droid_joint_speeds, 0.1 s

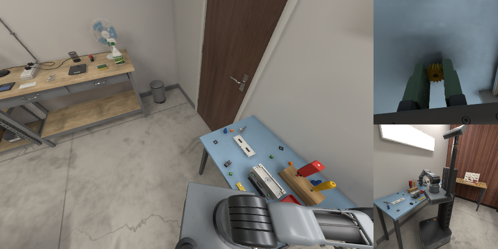R joints 86 76 48 0 56 -30, 107 -611 851, 0 0 -100, -82 -57 0, 21. Torso joints 594. Base. Camera 15 177 1617, 63 10 -77, 16 -99 0

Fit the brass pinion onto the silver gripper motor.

[-0.01, -0.49, 0.26, 0.00, 0.23, 0.01, 1.00, 0.000, 0.000, 0.000, 0.00]
